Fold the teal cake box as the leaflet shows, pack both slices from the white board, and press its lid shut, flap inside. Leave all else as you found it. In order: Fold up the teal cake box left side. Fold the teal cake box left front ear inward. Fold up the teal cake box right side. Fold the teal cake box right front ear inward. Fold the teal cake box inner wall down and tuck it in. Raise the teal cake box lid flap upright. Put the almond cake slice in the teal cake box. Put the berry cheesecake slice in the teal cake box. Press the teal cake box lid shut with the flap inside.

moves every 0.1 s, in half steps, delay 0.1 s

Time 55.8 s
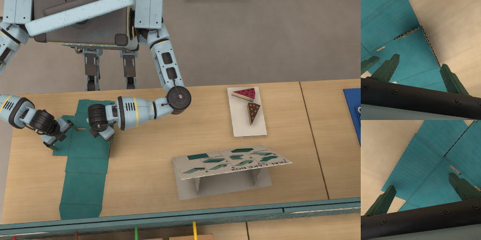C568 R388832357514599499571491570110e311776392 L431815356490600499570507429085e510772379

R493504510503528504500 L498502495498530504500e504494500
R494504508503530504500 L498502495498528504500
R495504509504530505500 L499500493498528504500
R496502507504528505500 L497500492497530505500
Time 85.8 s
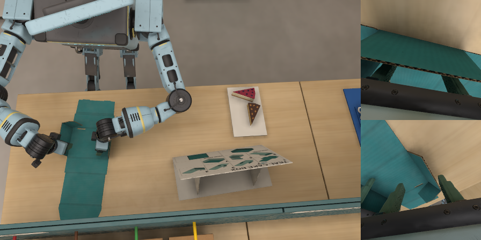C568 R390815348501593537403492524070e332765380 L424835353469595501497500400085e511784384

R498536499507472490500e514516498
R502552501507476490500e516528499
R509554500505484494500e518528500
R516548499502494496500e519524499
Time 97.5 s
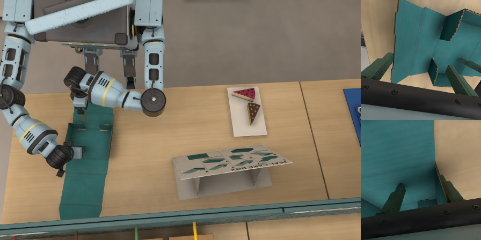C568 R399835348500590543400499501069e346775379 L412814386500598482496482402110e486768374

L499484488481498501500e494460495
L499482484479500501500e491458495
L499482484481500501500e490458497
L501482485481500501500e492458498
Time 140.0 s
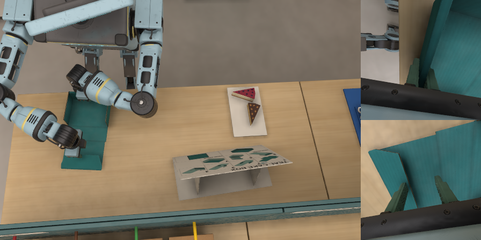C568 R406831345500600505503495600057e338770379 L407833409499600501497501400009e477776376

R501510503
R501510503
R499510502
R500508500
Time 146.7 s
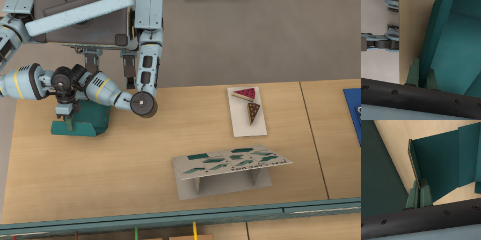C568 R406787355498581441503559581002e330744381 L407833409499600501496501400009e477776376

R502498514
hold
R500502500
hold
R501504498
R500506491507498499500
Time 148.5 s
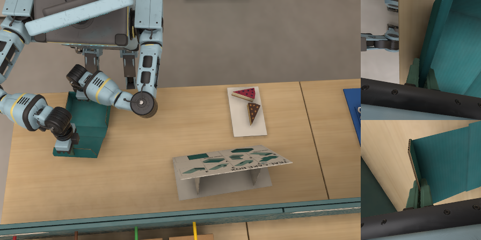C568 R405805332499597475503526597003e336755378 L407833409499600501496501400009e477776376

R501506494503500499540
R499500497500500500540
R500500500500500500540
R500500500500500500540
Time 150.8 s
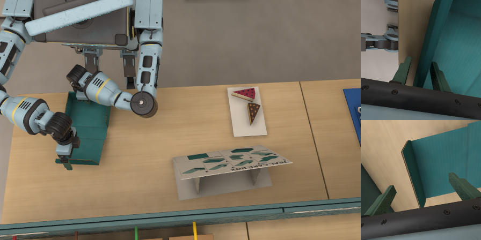C568 R406806331499597476503524597110e336756378 L408834409500600501497501400040e477776376

L502468501498500499500
L504444502
L504422502
L508414497500496500500
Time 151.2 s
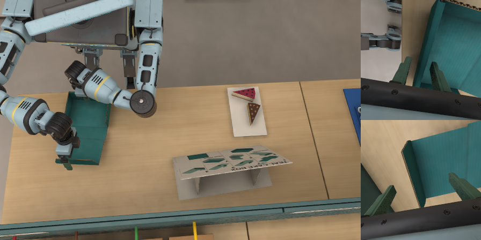C568 R406806331499597476503524597110e336756378 L408822409500600500497500400040e477770374

L519420490500488500500e515450492
L539438477501480498500
R500500500 L560458466501478498500
L576472458500480500500
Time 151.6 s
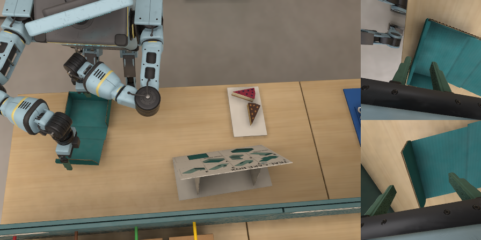C568 R405806331499597476503524597110e336756378 L416808405500600500509500400040e486762373

L583480458500480500500
L584484460500480500540
L586484464500482500540
L588486469501482498540
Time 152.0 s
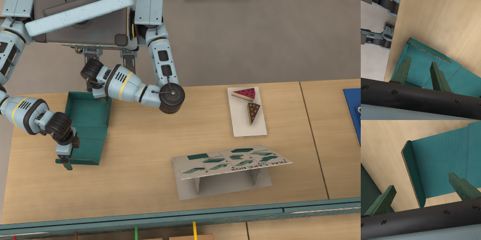C568 R405806331499597476503524597110e336756378 L434804396499600500524500403055e509760377

L592488476501478498540
L591490482500476500540e597488553
L591494486500474500500
L592494487499474497500
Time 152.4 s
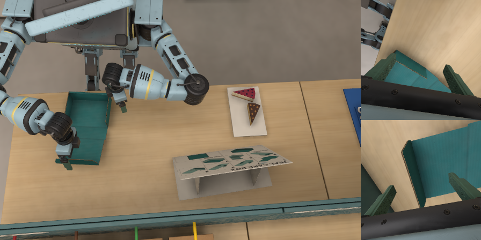C568 R405806331499597476503524597110e336756378 L455802392499600500541500409110e531758389

L595494486499472497500
L594494488500472500500
L595494491500474500500
L597492492501474498500
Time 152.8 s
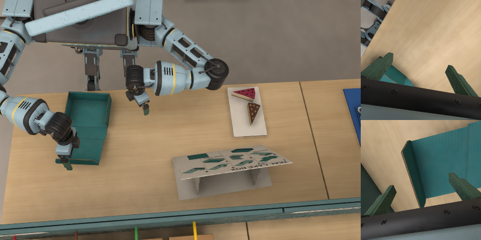C568 R405807331499597476503524597110e336756378 L475801389500600500558500419110e549758407

L598492490501472498500
L596492489500472500500
L595494491500474500500
L593494490498474499500
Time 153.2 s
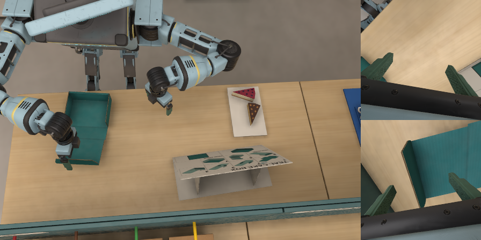C568 R405807331499597476503524597110e336756378 L496799387500600500574501432110e561756428

L591494486499472497500
L593494485501472498500
L596494489500474500500
L598494494500476500500
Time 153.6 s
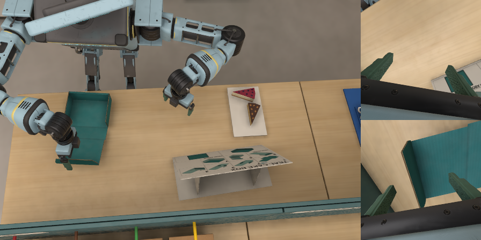C568 R405807331499597476503524597110e336756378 L517798384500600500586500449110e565754444

L594494502500478500500
L592496510499480497500
L595498513499480497500e503496556
L595498518500478500500e500500552
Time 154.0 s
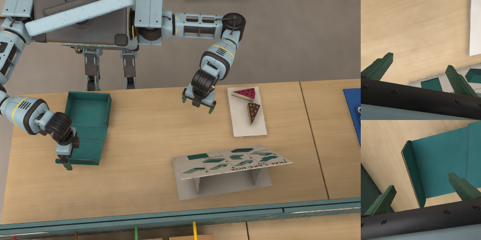C568 R405807331499597476503524597110e336756378 L538797386500600500593500463110e566753457

L592498523500480500500
L589496528498480499500
L587496532501480498500
L588494535501480498500
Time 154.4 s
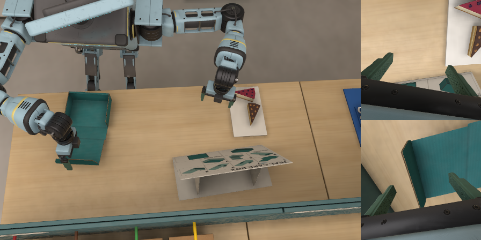C568 R405806331499597476503524597110e336756378 L557796392500600500598500478110e565752468

L588492535500480500500e494500537
L589494537500480500500e494504533
L592496539501480498500
L590498540501482498500
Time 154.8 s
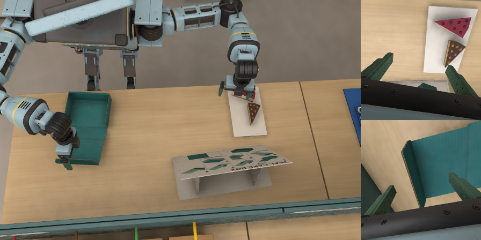C568 R405806331499597476503524597110e336756378 L577795400500600500600500493110e564751475

L585500540498482499500
L572500535498484499500
L555500529501486498500
L535500518501492498500
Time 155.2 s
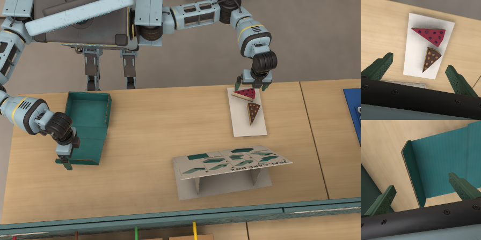C568 R405806331499597476503524597110e336756378 L593795407500600500600500505110e563750478

hold
hold
hold
L500500500
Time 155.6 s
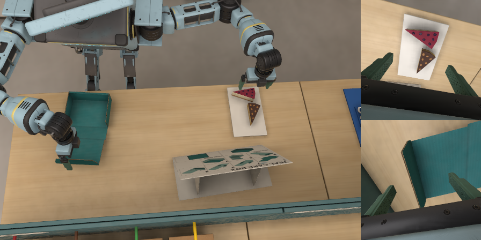C568 R405807331499597476503524597110e336756378 L595795408500600500600500506110e563750478

hold
L501498503
hold
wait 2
L503506490500502500462
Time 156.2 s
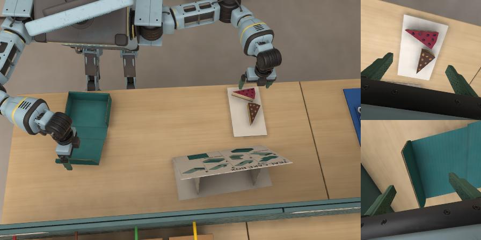C568 R405806331499597476503524597110e336756378 L595795409500600500600500506110e563750478

L510516480500506500500
L518526466500510500500
L524534458500514500500
L523542456500518500500
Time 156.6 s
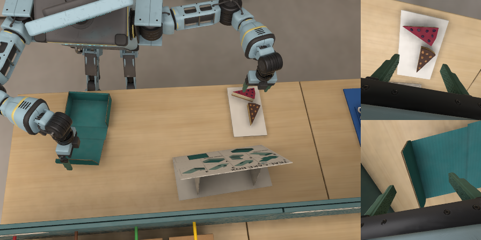C568 R405806331499597476503524597110e336756378 L597799403500600500600500501072e564751471

L519546460500518500500
L515552467500518500500
L511558474500518500500
L507560486498514499500
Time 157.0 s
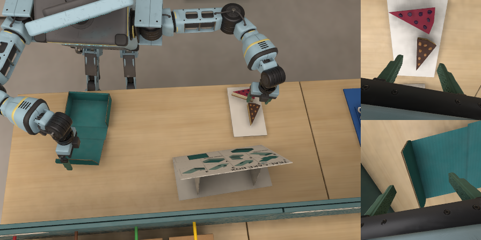C568 R405806331499597476503524597110e336756378 L601809395499600500599501487072e565752462

L503560495498510499500
L500550500
L502536501
L502518501
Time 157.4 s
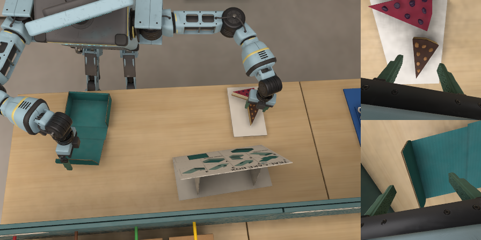C568 R405806331499597476503524597110e336756378 L602821394500600500598500481072e566753461

L500506500
hold
hold
L500506500500500500486
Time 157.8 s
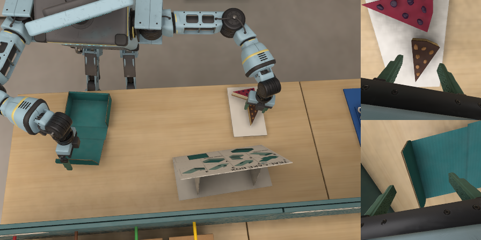C568 R405806331499597476503524597110e336756378 L602823394500600500598500481072e566753461

L500514500
L500522500
L503526499
L503528499
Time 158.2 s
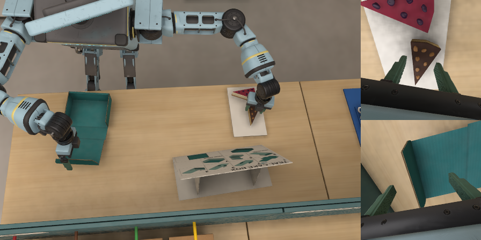C568 R405806331499597476503524597110e336756378 L602827394500600500598500481058e566754459

L504530497501500498500
L501524498
L498518499
hold
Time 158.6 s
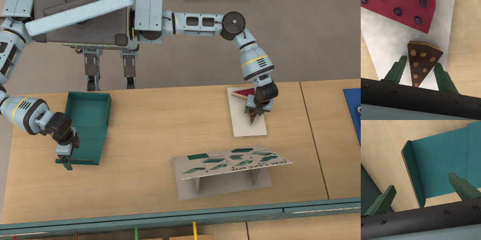C568 R405807331499597476503524597110e336756378 L602832394500600500598500481058e566754457

L500504500
hold
L500500500
L500500500500500500497
hold
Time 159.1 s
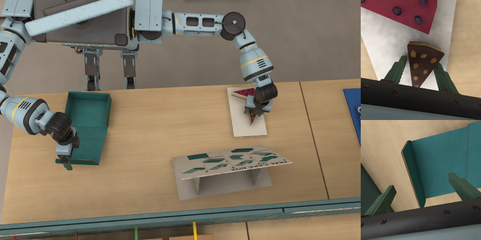C568 R405806331499597476503524597110e336756378 L602833393500600500598500481057e566754457

hold
L500500500500500500497
hold
L500498500500500500497
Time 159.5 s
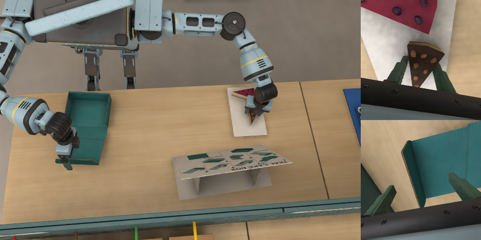C568 R405806331499597476503524597110e336756378 L602833393500600500598500481052e566754457

hold
L500500500500500500497
hold
L500500500500500500497
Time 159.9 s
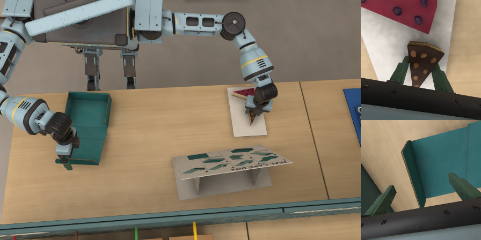C568 R405806331499597476503524597110e336756378 L602833394500600500598500481046e566754457

hold
L500500500500500500497
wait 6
L500500500500500500497
L500498500500500500496
L500496500500500500508
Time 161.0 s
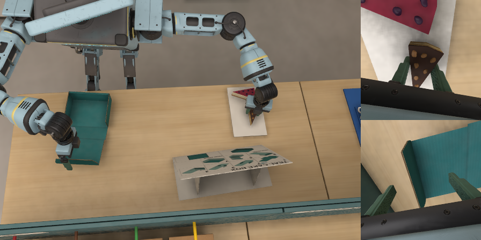C568 R405807331499597476503524597110e336756378 L602833394500600500598500481041e566754457

L500494500
L500490500500500500508
L500486500e502504505
L499482502e503504508
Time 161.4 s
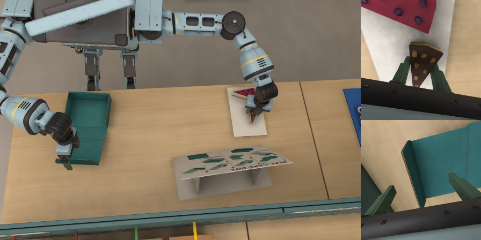C568 R405807331499597476503524597110e336756378 L602831394500600500598500481040e566754458

L499480502
L499476502
L499472502
L500470500
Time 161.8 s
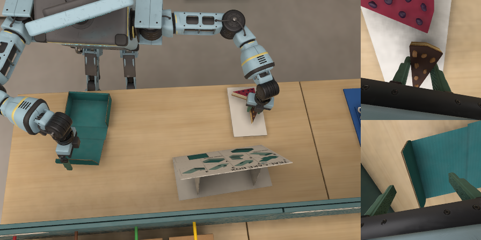C568 R405807331499597476503524597110e336756378 L602825394500600500598500481039e566754460

L501472498
L501482498500500500508
hold
hold
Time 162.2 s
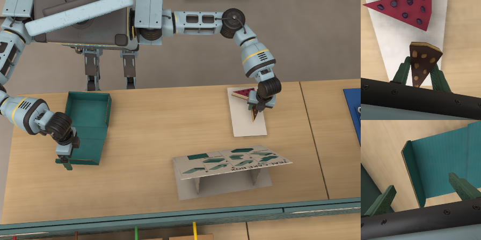C568 R405807331499597476503524597110e336756378 L602822394500600500598500481039e566754460

hold
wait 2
L481496497
L460492490
L438490488
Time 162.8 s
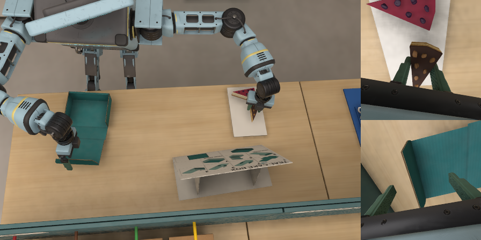C568 R406806331499597476503524597110e336756378 L598821393501600500598499481039e566753462

L423488487
L412486483501498503500
L408486481e500502504
L407488483e500506504
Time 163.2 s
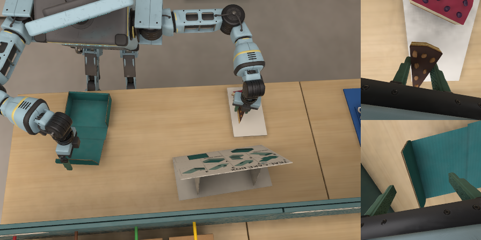C568 R405807331499597476503524597110e336756378 L580818389500600500598500482039e565753464

L408488486
L413486486500498500500
L412486483
L411490485
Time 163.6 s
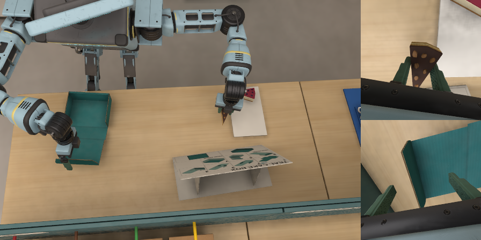C568 R405806331499597476503524597110e336756378 L561815386501600500598499483039e565753463

L411496485
L412494483499498502500
L413492482
L413490482502498501500
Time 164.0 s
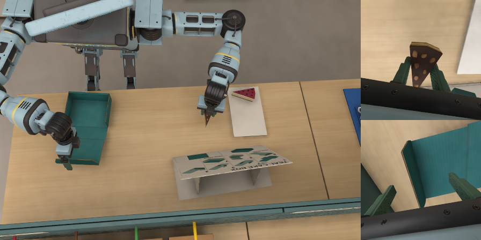C568 R405806331499597476503524597110e336756378 L541814383500600500599500484039e566754456

L411490481502498501500
L410492482500498500500
L410496487
L409498493500498500500
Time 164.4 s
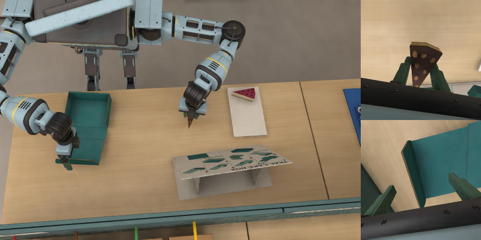C568 R405806331499597476503524597110e336756378 L522812379501600500599499485039e565756443

L409500498e489504438
L409498502499498502500
L409494507499496502500
L408496513
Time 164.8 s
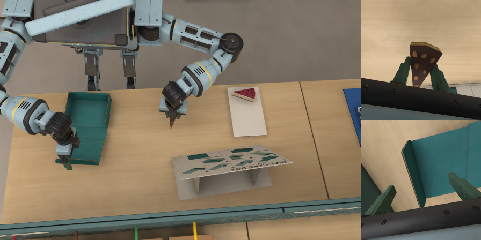C568 R405807331499597476503524597110e336756378 L502812380500600500599500487039e561758429

L408494513502498501500
L408496513502496501500
L408498513e457506421
L410498512500498500500e451500420
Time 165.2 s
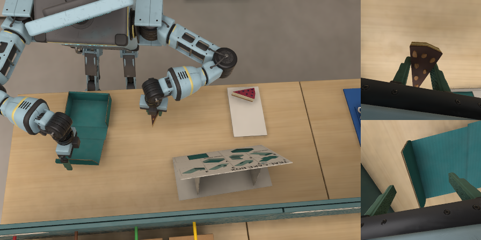C568 R405806331499597476503524597110e336756378 L482811383500600501599500489039e553760412

L411498510500496500500
L412500508500496500500
L410498505
L407498506499498502500
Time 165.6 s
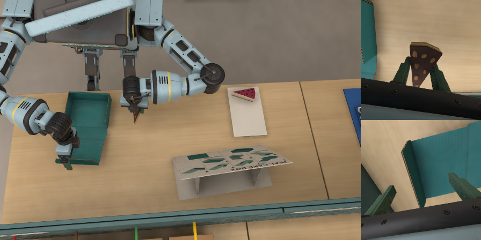C568 R406806331499597476503524597110e336756378 L462811384501600500600499492039e538761394

L408500508
L408500508500498500500e413502441
L411500510500498500500e411496449
L413498511499498502500e411500458
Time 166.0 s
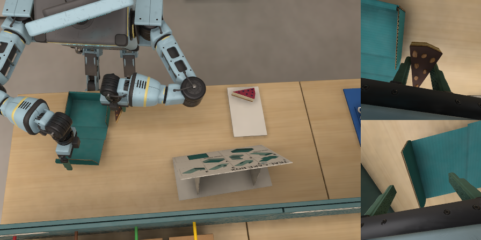C568 R405806331499597476503524597110e336756378 L442811386501600500600499493039e518762381

L415498512e412502465
L412500513e407498470
L409504511500498500500
L409504511
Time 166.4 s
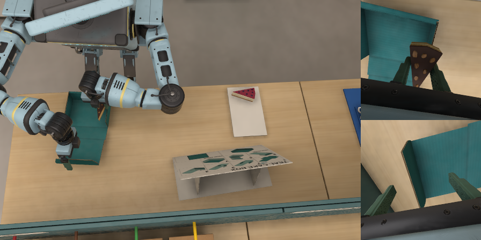C568 R405807331499597476503524597110e336756378 L423811389501600500600499495039e498762375

L410504512
L409502511501498503500
L412504508
L441516505499498502500
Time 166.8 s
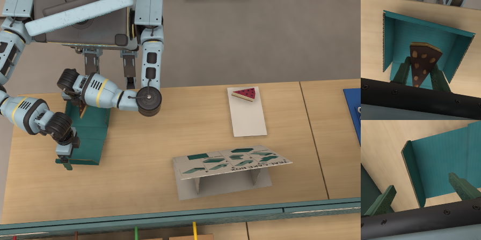C568 R405806331499597476503524597110e336756378 L403812391500600501600500496039e478763373

L477528501
L496520500
hold
L500500500
